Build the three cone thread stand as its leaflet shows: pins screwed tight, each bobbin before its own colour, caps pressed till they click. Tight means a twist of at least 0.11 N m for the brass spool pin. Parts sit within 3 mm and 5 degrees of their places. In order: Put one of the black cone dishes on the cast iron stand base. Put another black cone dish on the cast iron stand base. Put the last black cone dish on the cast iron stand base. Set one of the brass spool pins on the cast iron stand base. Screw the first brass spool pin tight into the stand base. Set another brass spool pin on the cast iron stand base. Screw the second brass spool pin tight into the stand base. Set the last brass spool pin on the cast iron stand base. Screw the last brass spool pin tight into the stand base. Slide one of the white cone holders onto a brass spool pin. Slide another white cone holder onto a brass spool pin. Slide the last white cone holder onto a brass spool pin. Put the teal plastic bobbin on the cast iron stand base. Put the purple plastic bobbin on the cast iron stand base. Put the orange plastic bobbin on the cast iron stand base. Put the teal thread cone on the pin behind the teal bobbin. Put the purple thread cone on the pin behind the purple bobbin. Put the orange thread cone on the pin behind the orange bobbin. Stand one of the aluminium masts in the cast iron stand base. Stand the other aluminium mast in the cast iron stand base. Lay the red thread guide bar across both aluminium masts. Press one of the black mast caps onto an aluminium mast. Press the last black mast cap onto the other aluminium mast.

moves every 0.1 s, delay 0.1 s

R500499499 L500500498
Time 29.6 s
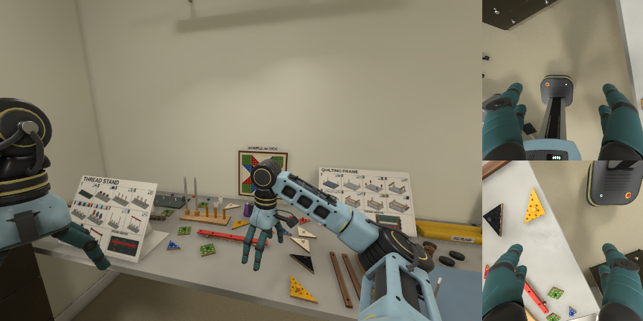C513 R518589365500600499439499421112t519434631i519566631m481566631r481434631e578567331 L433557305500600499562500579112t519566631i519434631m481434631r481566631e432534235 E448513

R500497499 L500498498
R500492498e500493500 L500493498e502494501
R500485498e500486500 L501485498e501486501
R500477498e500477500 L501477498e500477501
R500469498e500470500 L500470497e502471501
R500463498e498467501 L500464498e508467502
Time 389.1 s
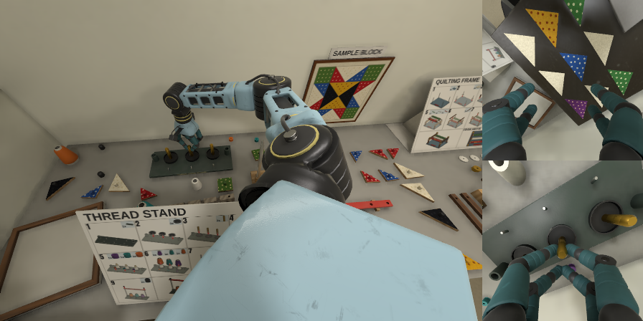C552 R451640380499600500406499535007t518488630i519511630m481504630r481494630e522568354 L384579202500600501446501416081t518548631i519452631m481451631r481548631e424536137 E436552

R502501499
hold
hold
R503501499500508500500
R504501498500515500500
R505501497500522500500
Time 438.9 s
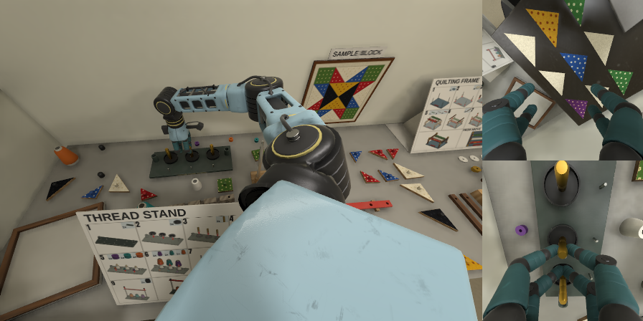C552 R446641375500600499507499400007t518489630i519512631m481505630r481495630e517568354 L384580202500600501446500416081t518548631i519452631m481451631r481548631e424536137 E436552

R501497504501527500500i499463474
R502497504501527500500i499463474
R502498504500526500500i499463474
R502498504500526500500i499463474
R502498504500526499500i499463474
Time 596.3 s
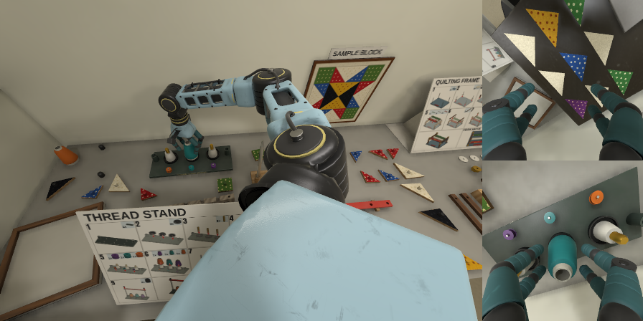C552 R449636376499600501403499523053t519465630i519535630m481535631r481465631e523563355 L384579202500600501446501416081t518548631i519452631m481451631r481548631e424536137 E436552

R509456499t500499501i500501501
R520460500500502500500t500498501i500502501
R536472501500504500500m500501500
R550484502499506500500m500502500r500499500
R560493502499507500500i500501500
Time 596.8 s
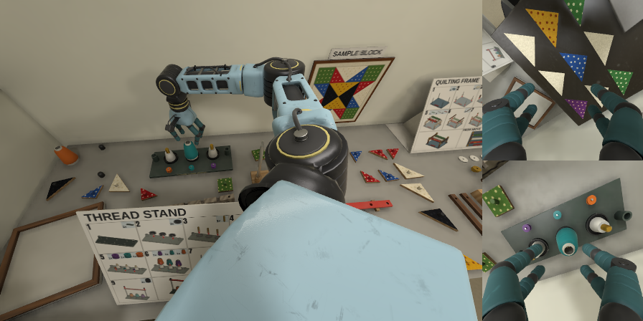C552 R456622376498600501403498526057t519463631i519537631m481536631r481464631e533557356 L384580202500600501446501416081t518548631i519452631m481451631r481548631e424536137 E436552

R565497502499508499500t500499500r500498500
R567498502499508499500
R567499502499508499500t500499500i500501500m500501500
R567499503499508500500
R567500504499508500500t500499500i500502500m500502500r500499500
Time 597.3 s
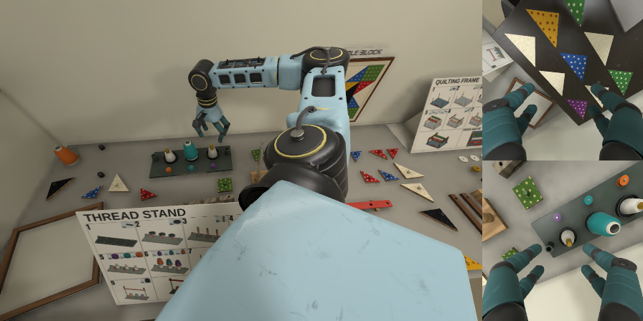C552 R480621377499600501406498535059t519462631i519537631m481537631r481462631e553549351 L384579202500600501446501416081t518548631i519452631m481451631r481548631e424536137 E436552

R567500504499508500500e543480474
R567500503499508499500t500498500r500498500
R567499503500508499500t500499500
R567499503500508499500t500499500i500501500m500501500
R566497503500508499500
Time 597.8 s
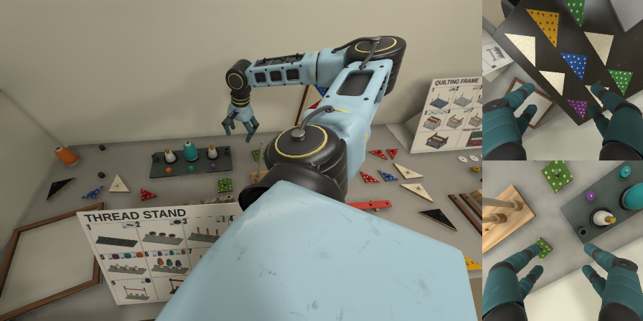C552 R505621380499600501411498545062t519461631i519539631m481539631r481461631e569541340 L384580202500600501446501416081t518548631i519452631m481451631r481548631e424536137 E436552

R566497503499508500500t500499500i500502500m500502500r500499500
R565498501499508500500
R565499500499508500500
R564501497500508499500
R565502496500508499500t500499500r500499500e518493469
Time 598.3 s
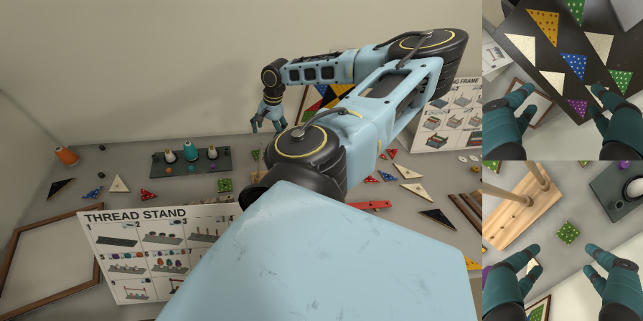C552 R530621382498600500416499554064t519460631i519540631m481540631r481460631e579536328 L384580202500600501446501416081t518548631i519452631m481451631r481548631e424536138 E436552

R565503494500508499500
R565504493500508500500
R565504492500508500500
R565505491500507500500i500501500r500499500
R565504492500507499500
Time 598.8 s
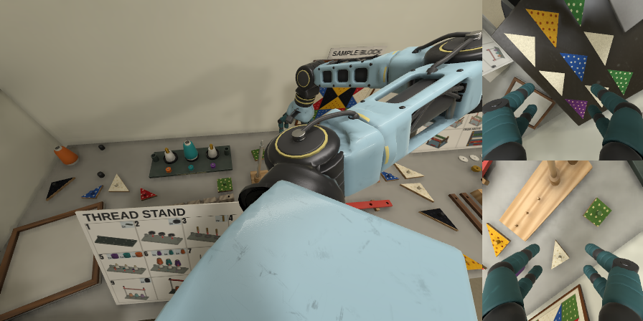C552 R555622380498600500422498563065t519459631i519541631m481541631r481460631e585533316 L384579202500600501446501416081t518548631i519452631m481451631r481548631e423536138 E436552

R565504492500507499500
R565505493500508499500
R565506493500508499500t500499500m500501500
R562507493500508499500
R557508494500507500500
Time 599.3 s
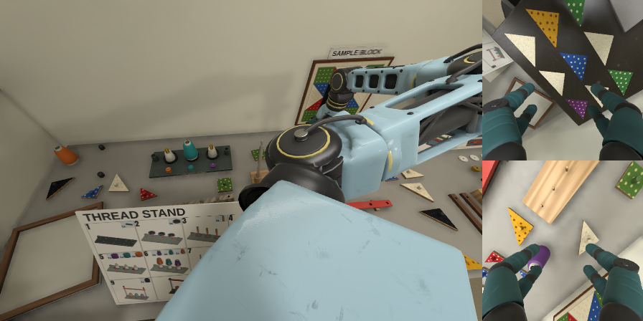C552 R580624378499600500429499570066t519459631i519541631m481541631r481459631e589535310 L384579202500600501446501416081t518548631i519452631m481451631r481548631e423536138 E436552

R547511495
R536514496500504499500
R523517497e500506504
R512517498e498503507
R505513498e498500506
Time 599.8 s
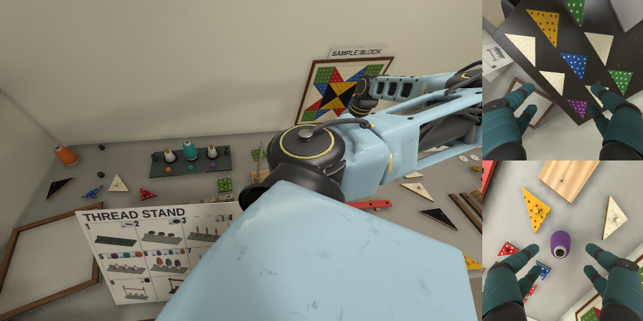C552 R595629377499600500433499574067t519458631i519541631m481541631r481459631e589539310 L384579202500600501446501416081t518548631i519452631m481451631r481548631e423536138 E436552

Re499499503
hold
hold
hold
hold
